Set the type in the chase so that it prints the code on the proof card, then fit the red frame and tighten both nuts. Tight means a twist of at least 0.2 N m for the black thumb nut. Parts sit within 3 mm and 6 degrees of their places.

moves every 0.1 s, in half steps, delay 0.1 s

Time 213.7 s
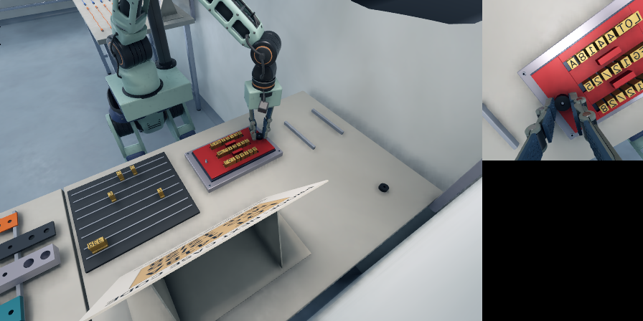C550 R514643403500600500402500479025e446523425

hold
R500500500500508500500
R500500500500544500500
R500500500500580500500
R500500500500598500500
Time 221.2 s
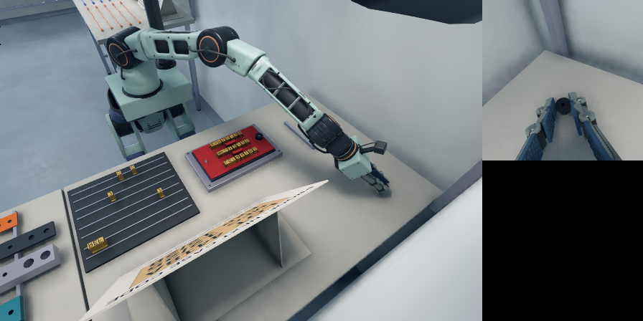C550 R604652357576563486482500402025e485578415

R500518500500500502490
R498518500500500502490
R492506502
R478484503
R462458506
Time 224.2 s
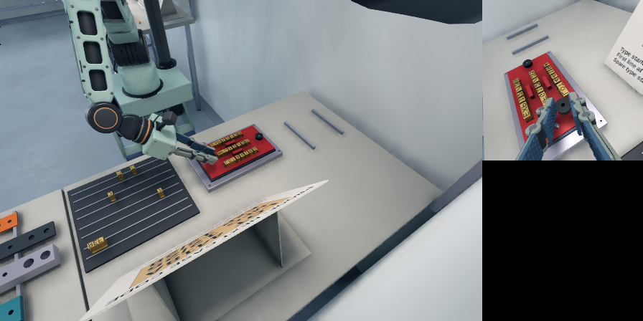C550 R473634371574564520526500403024e419521412

R442512506502492502500
R464520504502494502500
R480518501
R492510500500498500500
R498502500
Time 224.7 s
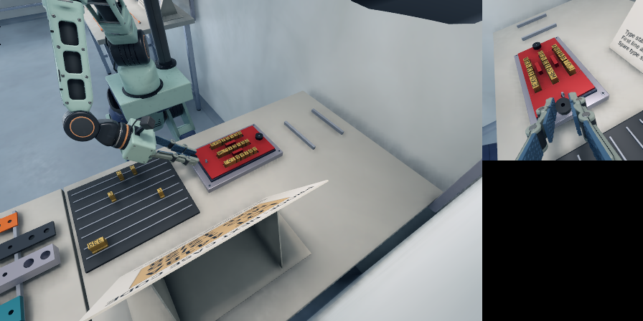C550 R461638373573564524531500405024e415523408

hold
hold
R522500507
R545502513
R547504515
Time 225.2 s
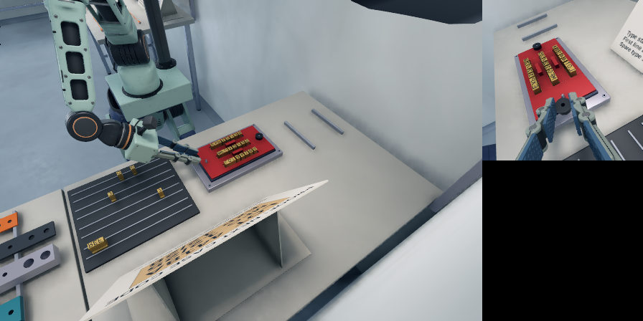C550 R465638374573564524532500405024e416523408

R533504510
R516506507
R504508502
R500508500
R498506500
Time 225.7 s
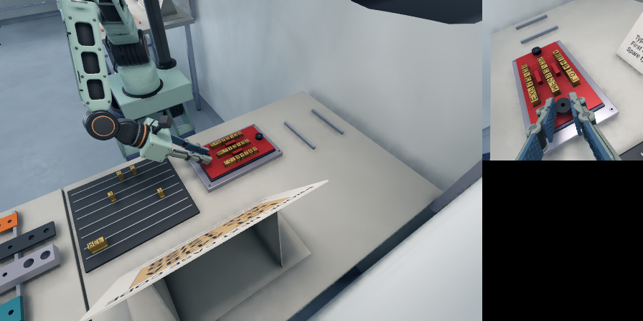C550 R471640375573564524532500405024e418523409

R498504500
R496502498
R498500500
R500500504
R504500504
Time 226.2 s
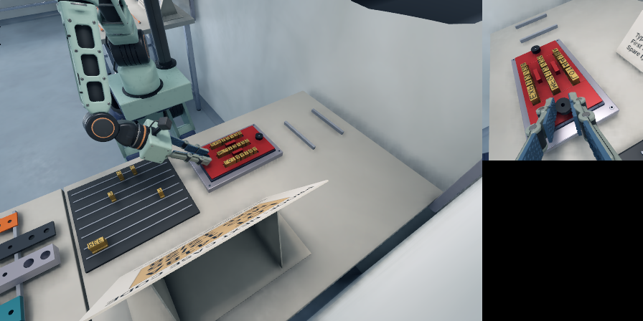C550 R470640375573564524531500405024e418523408

R506500500
R504500498
R502502496
R498502496
R494502498
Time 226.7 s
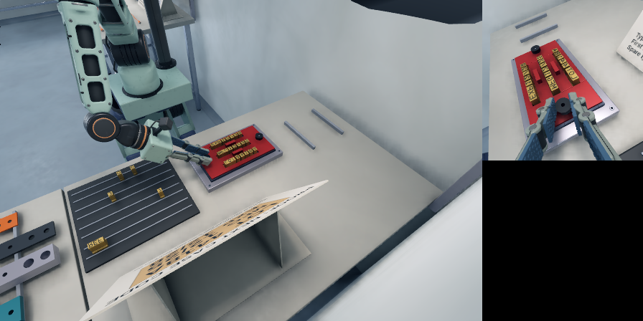C550 R471641375573564525532500405024e419523408

R496502504
R500502506
R502502504
R502502500
hold
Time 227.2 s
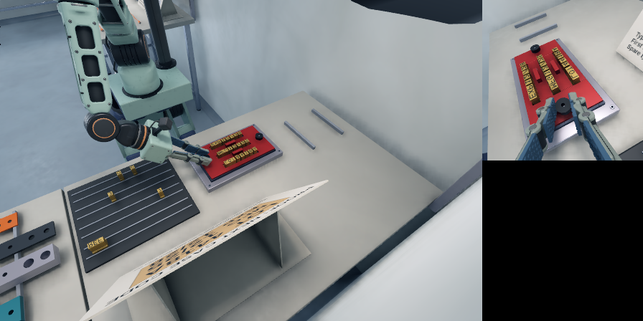C550 R471641376573564524531500405024e418523408

hold
hold
R500502500
R500506500e508504498
R500506500
R502504500500500500518
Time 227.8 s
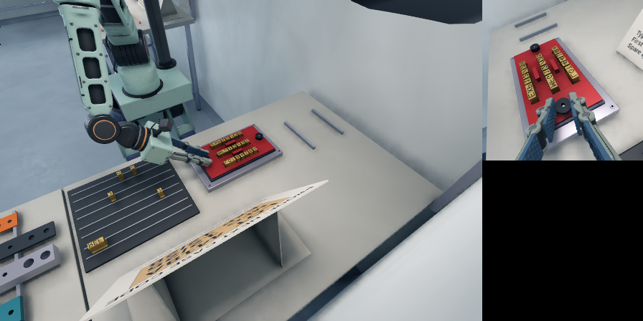C550 R471642375573564524532500405024e419524407

hold
R502504500
hold
R498500500498494502500
R500494498493462512500
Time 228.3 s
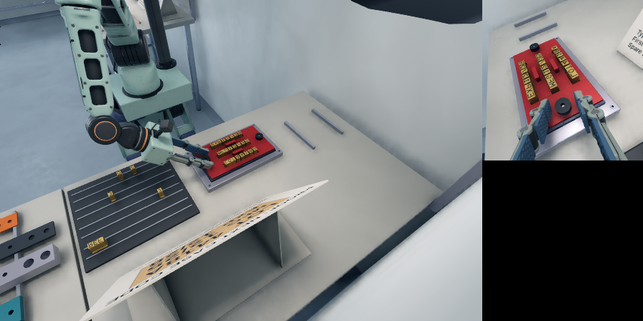C550 R471643375573564524532500405042e420525407

R504488494487428523500
R508490494482412525500
R510496497477410523500
R510496503473410520500
R508496505471410514500
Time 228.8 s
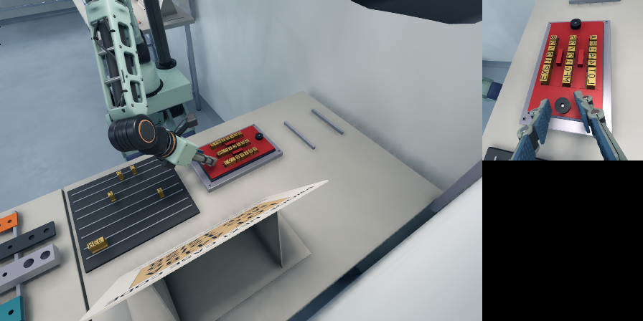C550 R472641375531581550585500447042e430528405

R504496506468410508500
R504498504466412504500
R502498504466412498500
R502498504467410492500
R500498502471410488500
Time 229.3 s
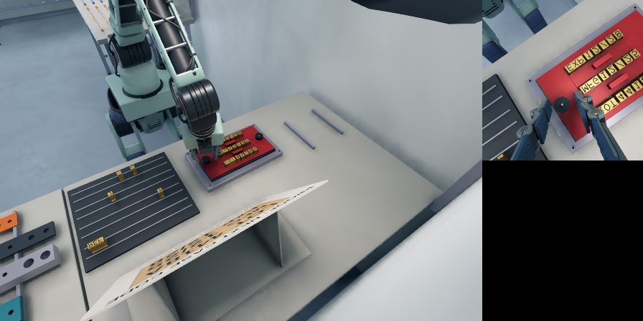C550 R473640376491595530596499530042e439525414

R500498502473412484500
R500500502477412477500
R500500502482412475500
R498500500489410483500
R500500500495410490500
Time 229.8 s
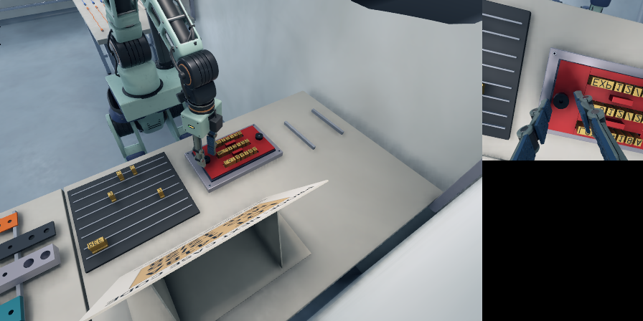C550 R473640376498600501541500591042e431517427

R500502500500412496500
R500500498500412500500
R500500500500410500500
R500500500500412500500
R500500500500412500500
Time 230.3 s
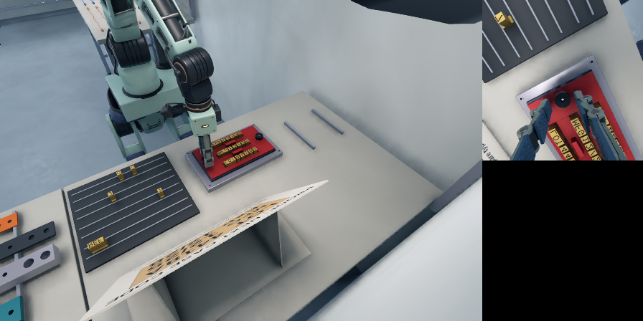C550 R473640376500600500467500594042e426516426

R500500500500410500500
R500500500500410500500
R500500500500416500500
R500500500500446500500
hold
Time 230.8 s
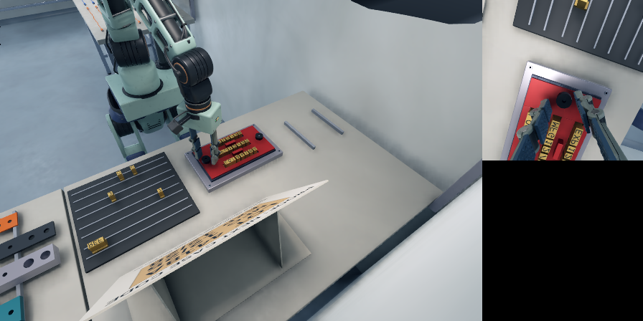C550 R473640376500600500406500535042e423516423

R500500500500498500500
hold
hold
R498504500
R496508502500500500460
R496508502500500500460
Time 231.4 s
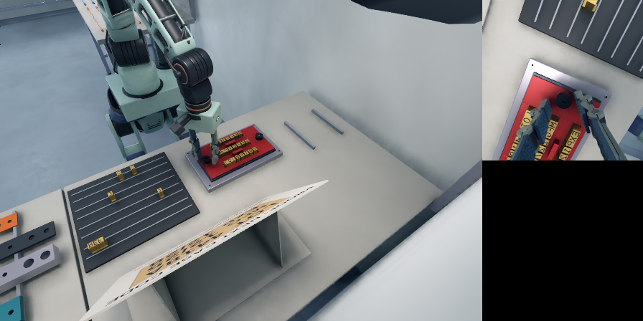C550 R473641376500600500405500532042e423516423

R498504500500500500460
R498500500500500500465
hold
hold
hold
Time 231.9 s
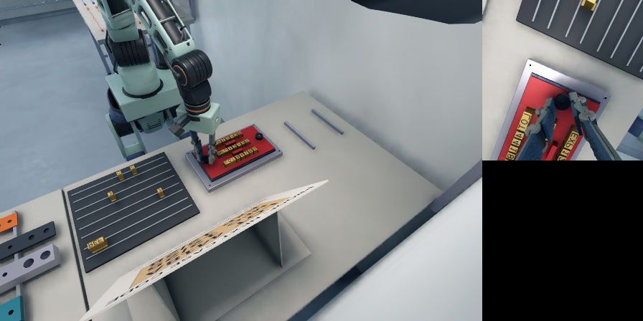C550 R472642376500600500405500532025e423516423

R500502500
R500502500500508500500
R500504498500546500500
R500504500500588500500
R500504500500608500500
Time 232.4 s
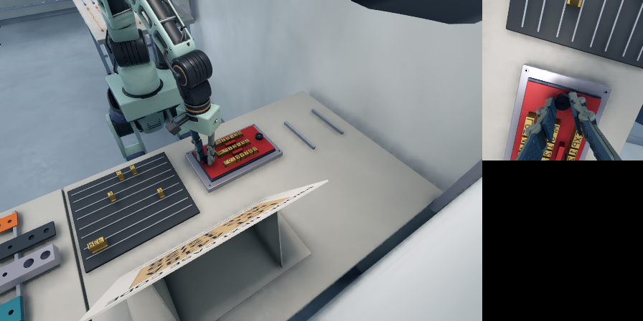C550 R472642376500600500415500553024e423516423

R500504500500610500500
R500504500500612500500
R498504500500612500500
R498504500500612500500
R498504502500610500500
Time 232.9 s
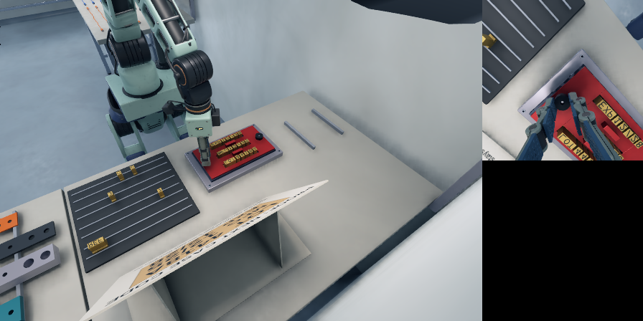C550 R472642376500600500503500600024e427516426

R498504502500612500500
R498504502500612500500
R498504502500612500500
R498504502500610500500
R498504504502612498500
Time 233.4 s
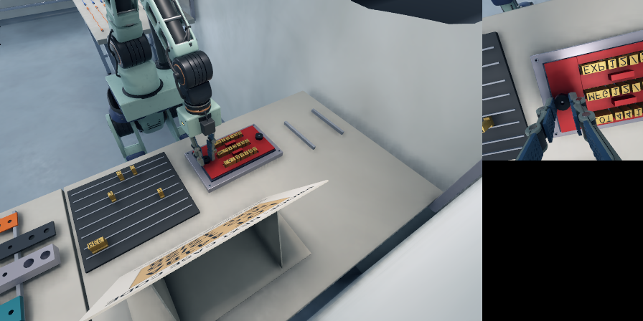C550 R472642376500600499588500548024e431516429

R498504504502612498500
R500504504500612500500
R500504504500612500500
R500504504502612500500
R500504502502612500500
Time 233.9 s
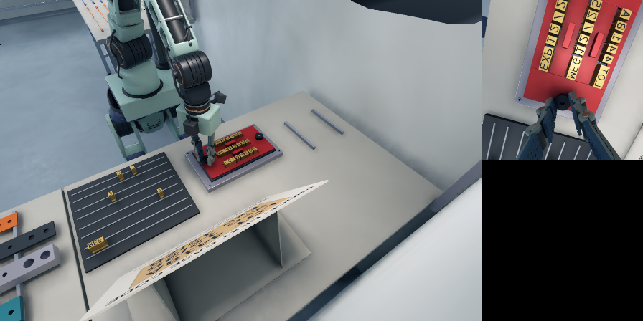C550 R472642376500600499586500449024e434516432

R500504502500612500500
R502504502500610500500
R502504502500612498500
R502504502500612498500
R502504502500612500500
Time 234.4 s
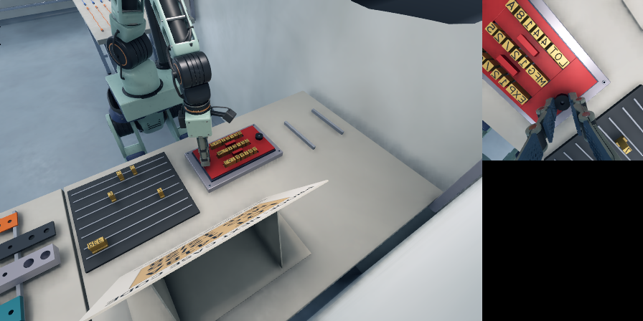C550 R472642376500600500499500400024e438516435

R502504500500612500500
R502504500500612500500
R502504500500602500500e531508522
R500504500500564500500
R500504498500524500500
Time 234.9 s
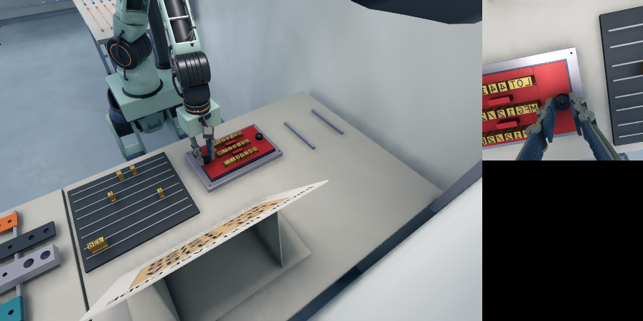C550 R472642377500600500420500440024e444518439

hold
hold
R500504498500500500515
hold
R500502500
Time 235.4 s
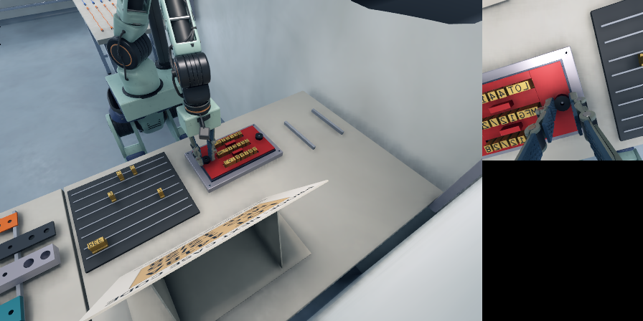C550 R472642376500600500414500449030e446518440

hold
R500500502500496500500
R500498500500484500500
R500496500500466500500
R500496500500434500500
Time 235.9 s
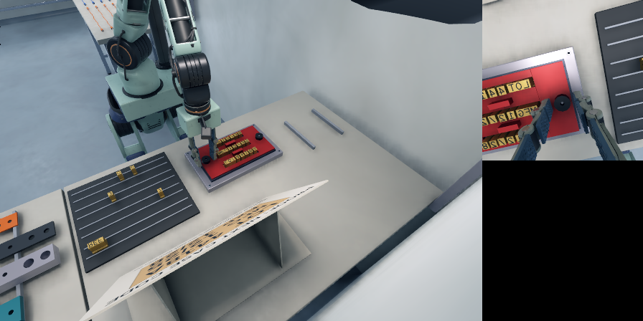C550 R472642376500600500419500442039e445518440

R500500500500408500500
R500500500500396500500
R500500500500392500500
R500500500500392500500
R500500500500394500500
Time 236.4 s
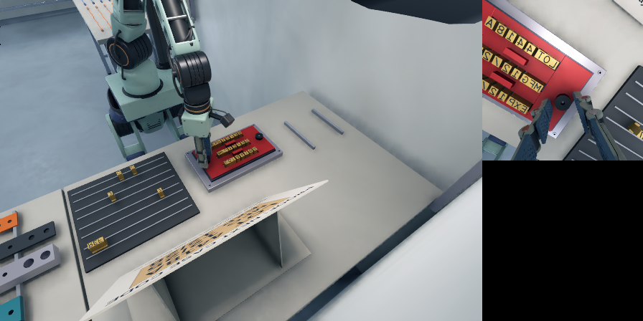C550 R472642376500600500494500400039e440517437

R500500500500392500500
R500500500500392500500
R500500500500394500500
R500500500500392500500
R500500500500392500500
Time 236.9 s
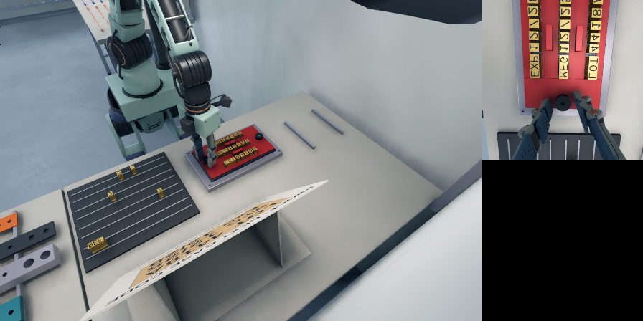C550 R472642376500600500575500434039e436516434

R500500500500394500500
R500500500500394502500
R502500500500390502500
R502502500500392500500
R500502500500394500500
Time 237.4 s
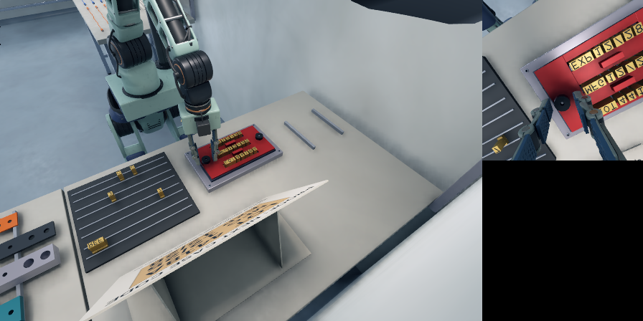C550 R472642376500600500592500540039e432516431

R500500500500394500500
R500498500500392500500
R500500500500392500500
R500500500500392500500
R500500500500394500500
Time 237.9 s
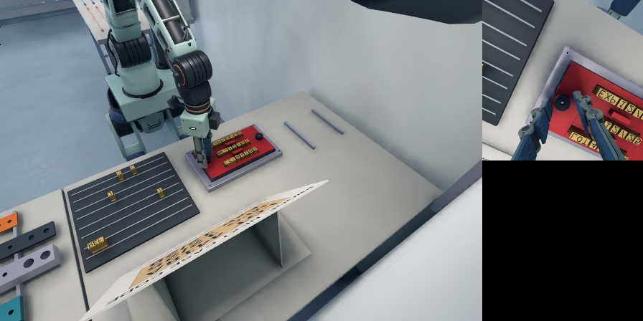C550 R472642376500600500515500599039e429516428

R500500500500392500500
R500500500500392500500
R500500500500392500500
R500500500500390500500
R500500500498400500500
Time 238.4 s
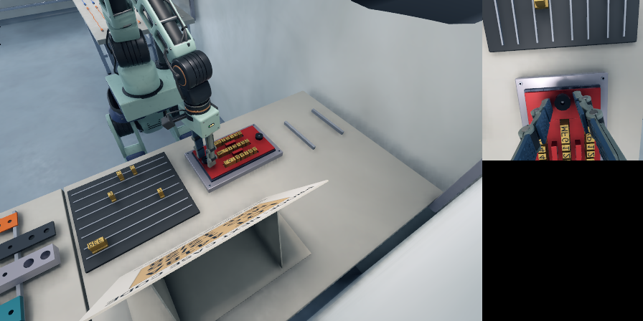C550 R472642376500600500424500565039e425516424

R500500500498438500500e498500500
R500500502500478500500
hold
R500500500500500500461
hold
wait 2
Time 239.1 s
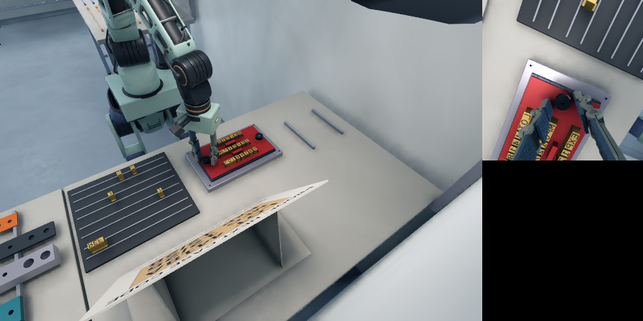C550 R472642376500600500405500532039e424516424

hold
hold
hold
hold
R500500500500508500500
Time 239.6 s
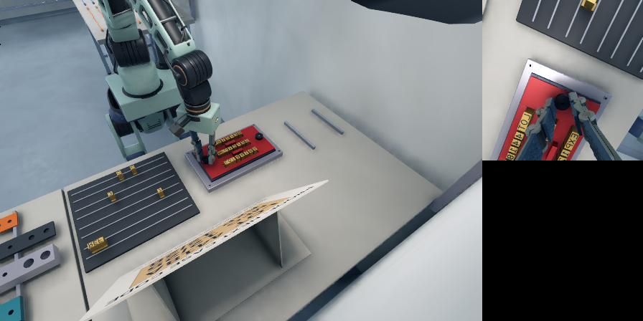C550 R472642376500600500405500532025e424516424

R500500500500546500500
R500500500500588500500
R500500500500608500500
R500500500500610500500
R498500500500610500500
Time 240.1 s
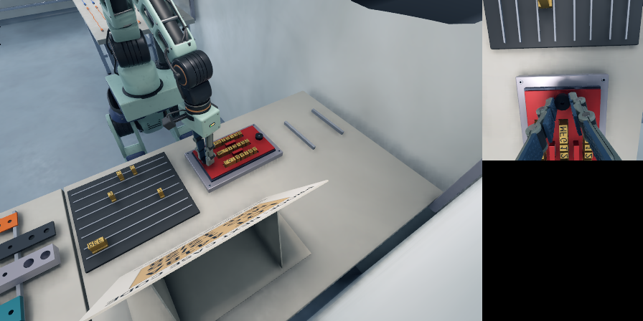C550 R472642376500600500436500577024e426516425

R498500500500610500500
R498500500500610500500
R498500502500612498500
R498500502500610498500
R498500502502612500500
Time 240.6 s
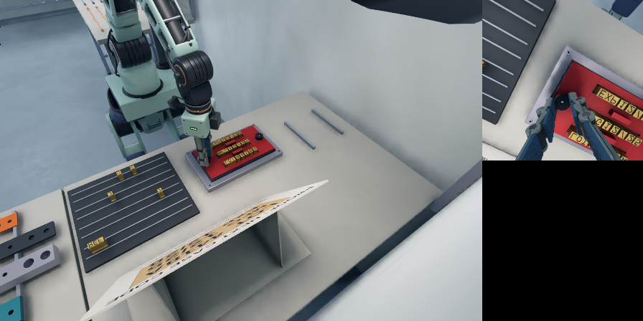C550 R473642376500600499533501594024e429516428

R498500502502610500500
R498500502500610500500
R498500504502612500500
R498500504502610500500
R500500504500612500500
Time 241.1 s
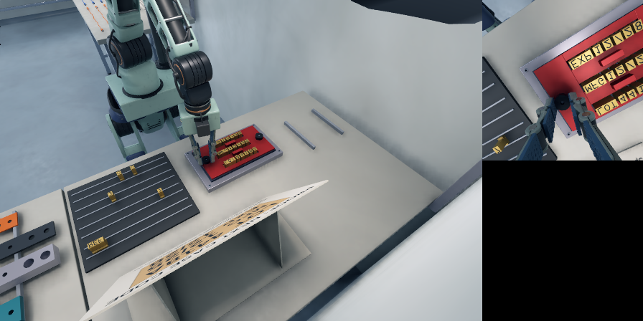C550 R472642376500600500598500519024e433516431

R500502504500612498500
R500502504500610498500
R500500504500610498500
R500500502500610498500
R502500502500610498500
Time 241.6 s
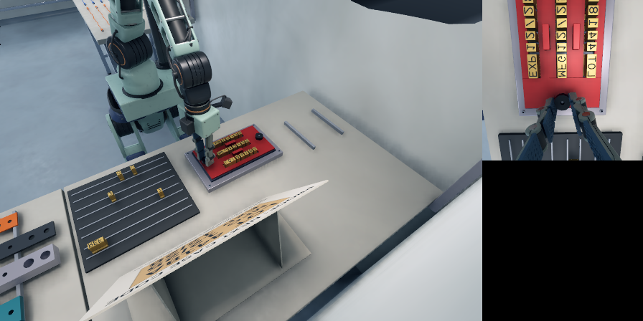C550 R472642376500600499566500425024e437516434

R502500502500610498500
R502500502500612498500
R502500502500612498500
R502500500500610500500
R502500500500610500500
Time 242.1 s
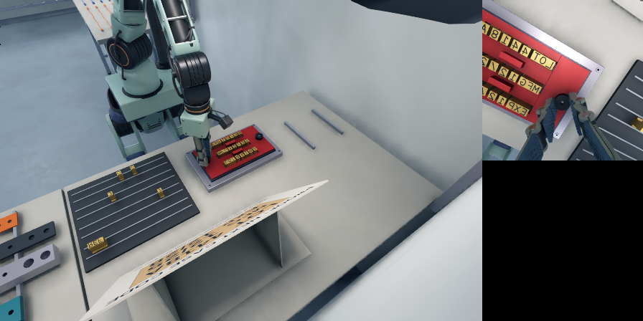C550 R472642376500600500468500405024e441517437

R502502500500604498500e529508520
R500500500500564500500
R500500498500522500500
hold
hold
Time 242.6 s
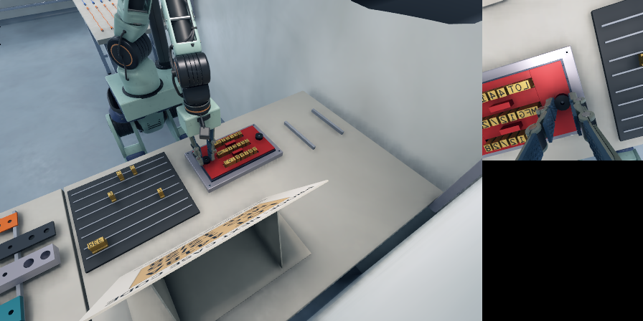C550 R472642377500600500414500449024e447518441

R500500498500500500515
hold
hold
hold
R500500502500474500500
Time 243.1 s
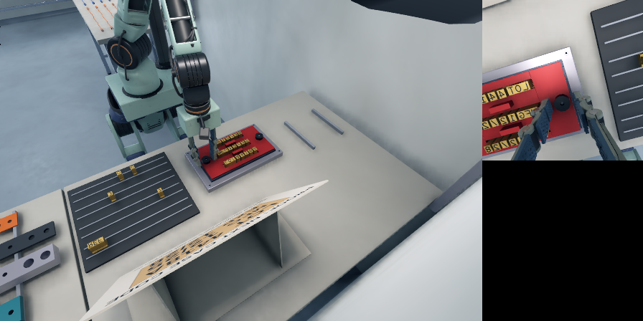C550 R472642376500600500414500449039e447519441

R500502502500430500500
R500500500500400500500
R500500500500392500500
R500500500500388500500
R500500500500390500500
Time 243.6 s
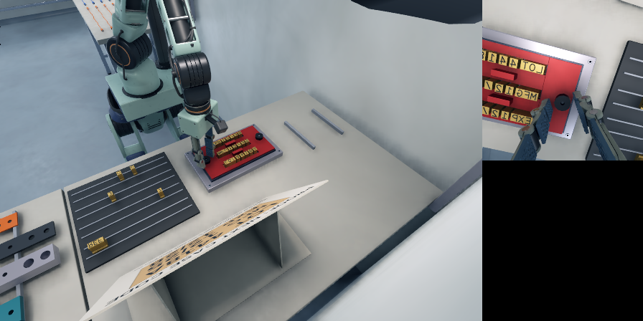C550 R472642376500600500463500407039e443517438

R500500500500388500500
R500500500500388500500
R500500500500390500500
R500500500500390500500
R500500500500390500500
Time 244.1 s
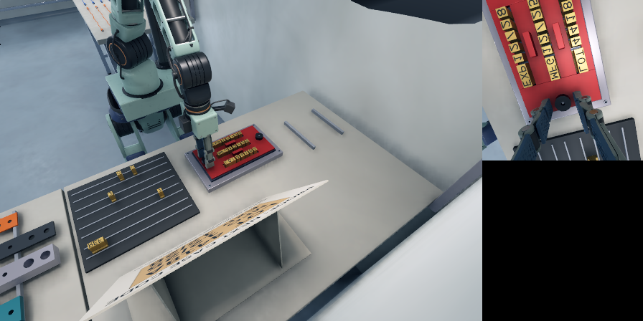C550 R472642376500600500562500421039e438516434

R500500500500390500500
R500500500500390500500
R500500500500390500500
R500500500500390500500
R500500500500390502500
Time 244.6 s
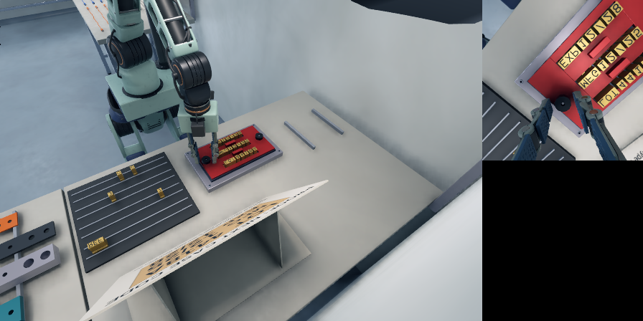C550 R472642376500600500600500503039e433516431

R502500500500390502500
R502500500500388500500
R500500500500390500500
R498500500500390500500
R500500500500388500500
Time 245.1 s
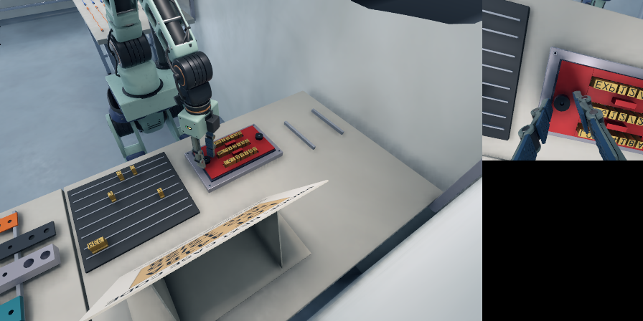C550 R472642376500600500539500592039e430516428

R500500500500390500500
R500500500500390500500
R500500500500388500500
R500500500500390500500e492502495
R500500500500390500500
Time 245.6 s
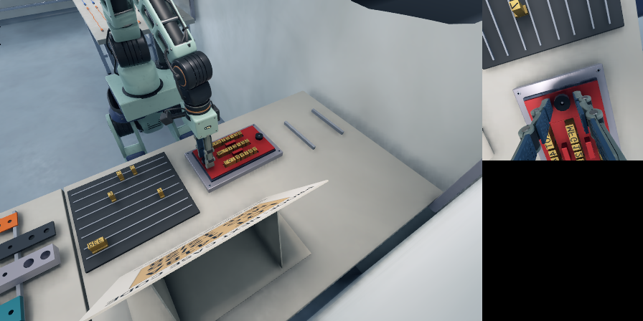C550 R472642376500600500440500580039e426516425

R500500502500414500500
R500500500500458500500
hold
hold
R500500500500502500461
